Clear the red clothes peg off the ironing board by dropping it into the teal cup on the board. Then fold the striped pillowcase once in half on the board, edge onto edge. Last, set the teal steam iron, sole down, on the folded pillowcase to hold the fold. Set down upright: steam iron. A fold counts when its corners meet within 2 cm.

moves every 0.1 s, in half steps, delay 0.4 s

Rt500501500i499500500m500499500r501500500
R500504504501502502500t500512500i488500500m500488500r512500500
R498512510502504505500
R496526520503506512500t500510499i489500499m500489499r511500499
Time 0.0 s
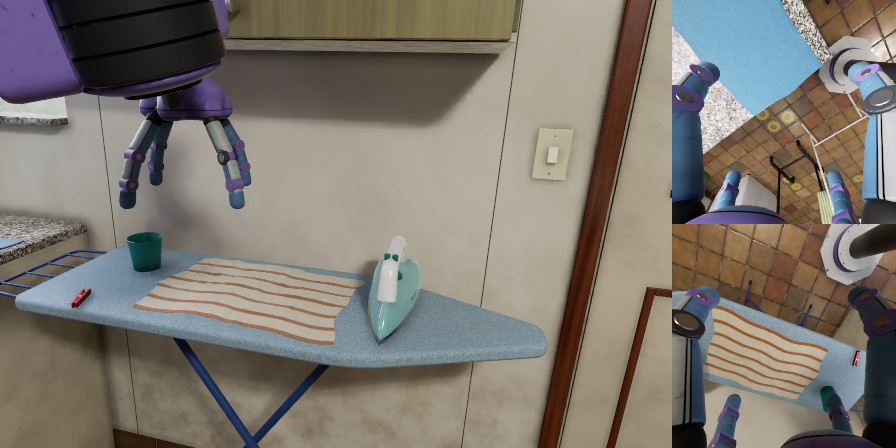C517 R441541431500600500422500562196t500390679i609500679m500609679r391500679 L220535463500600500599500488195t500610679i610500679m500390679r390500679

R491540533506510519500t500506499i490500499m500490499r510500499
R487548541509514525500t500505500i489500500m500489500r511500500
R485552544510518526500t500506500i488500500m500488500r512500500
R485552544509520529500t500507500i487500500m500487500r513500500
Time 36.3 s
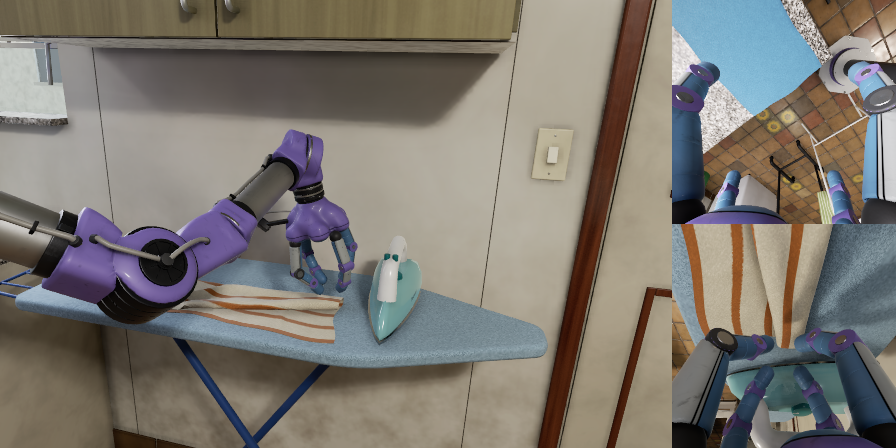C517 R498598467526596501577478561044t500469679i532500679m500532679r468500679 L220535463500600500599500488195t500610679i610500679m500390679r390500679

R501530502t500501500i499500500m500499500r502500500
R497520503t500503500i496500499m500496499r504500499
R495508504t500498503i504500504m500504504r497500504
R494502507t500501502i501500503m500501503
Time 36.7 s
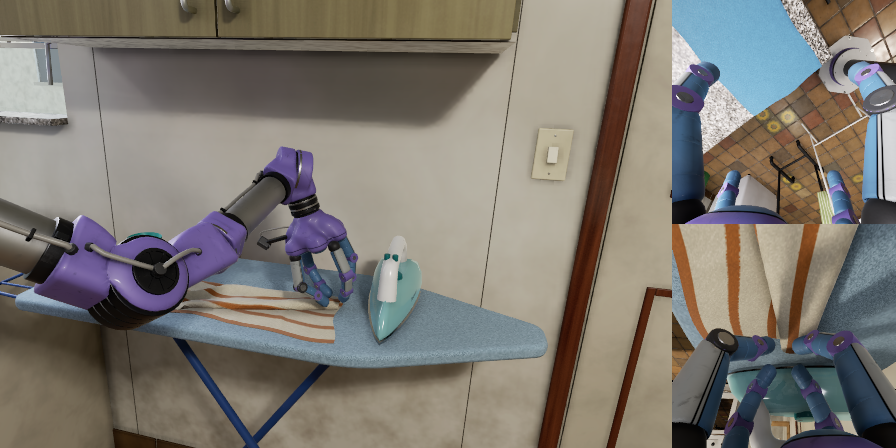C517 R500605466534594496575476562035t500472677i526500677m500527677r474500677 L220535463500600500599500488195t500610679i610500679m500390679r390500679

R494502507t500501502i501500503m500501503r500500503
R494502507t500504501i497500501m500497501r503500501
R495502509t500505500i495500500m500495500r505500500
R495502509t500506500i495500500m500495500r506500500
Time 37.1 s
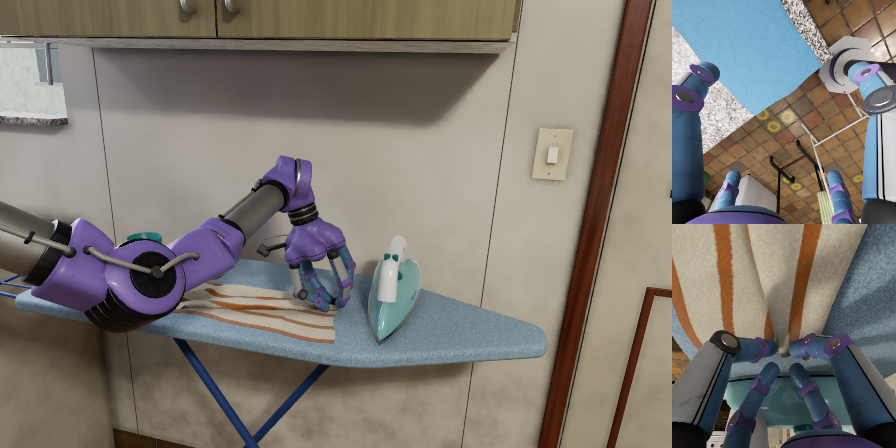C517 R500608467534594496575476562030t500475678i523500677m500524677r478500677 L220535463500600500599500488195t500610679i610500679m500390679r390500679

R494502507t500506500i495500500m500495500r506500500
Rt500505500i495500500m500495500r506500500
Rt500506500i494500500m500494500r506500500
Rt500506500i494500500m500494500r506500500
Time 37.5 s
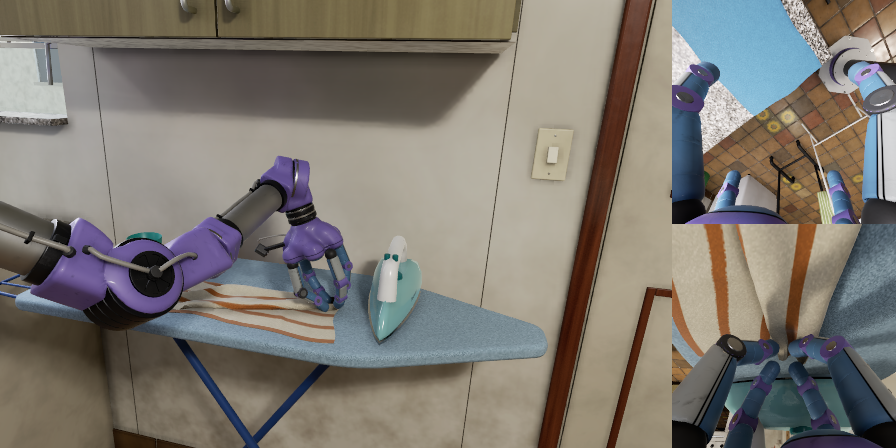C517 R499609469534594496575476562023t500479679i521500679m500521679r480500679 L220535463500600500599500488195t500610679i610500679m500390679r390500679

Rt500506499i494500499m500494499r507500499
Rt500506499i494500499m500494499r508500499
Rt500507499i493500499m500494499r509500500
Rt500507499m500493499r509500499
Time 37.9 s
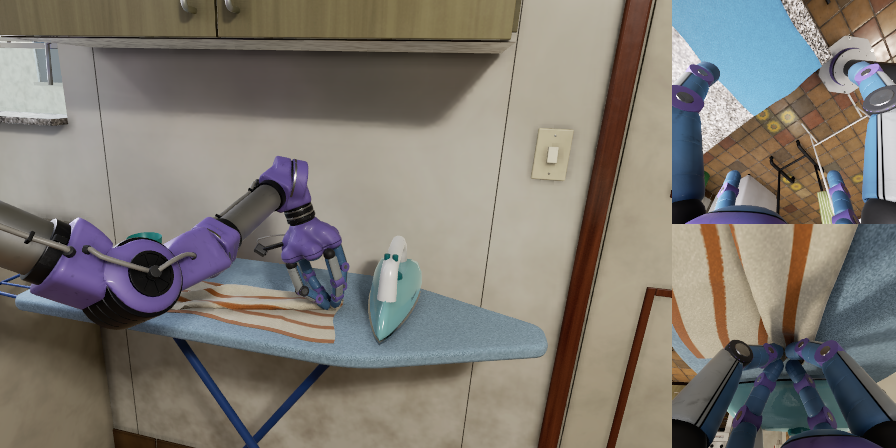C517 R498609469534594496575476562010t500486679i515500679m500516679r487500680 L220535463500600500599500488195t500610679i610500679m500390679r390500679

Rt500509499i490499500m500491500r509500498
Rt500510498i489499498m499490499
Rt500511497i488499496m499487497r510499496
Rt500515492i480500490m500480489r522499489
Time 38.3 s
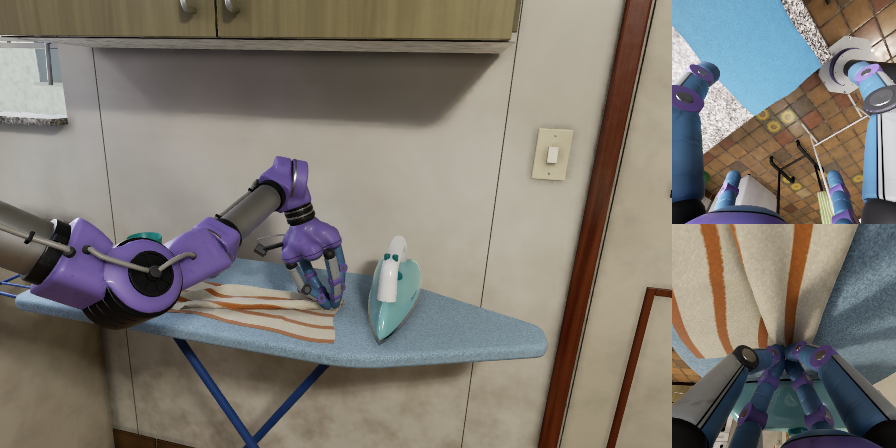C517 R498609469534594496575476562005t500488681i513501681m501513681r490500683 L220535463500600500599500488195t500610679i610500679m500390679r390500679

Rt500522487i469499483m500470482r532499482
Rt500525485i465499479m500466478r536499478
Rm500466479r535499479
R500498500
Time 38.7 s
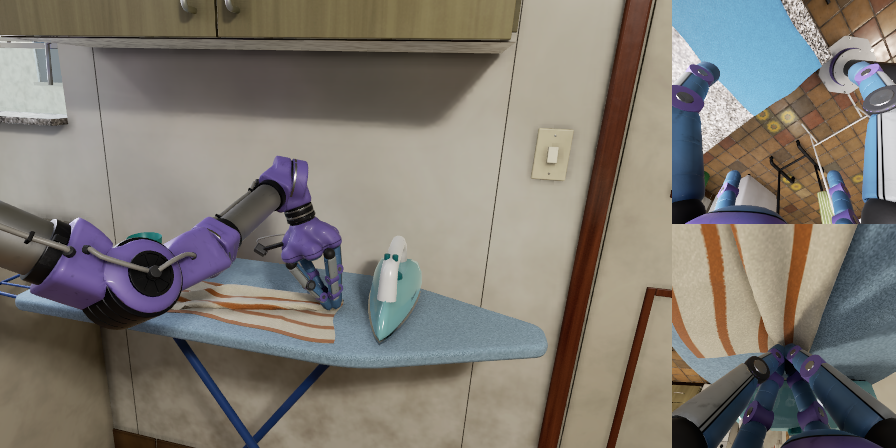C517 R498609469534594496575476562002t500491683i511501684m500512684r489501684 L220535463500600500599500488195t500610679i610500679m500390679r390500679

R500480500
R499460498
R498444496
R499436492
R496434486
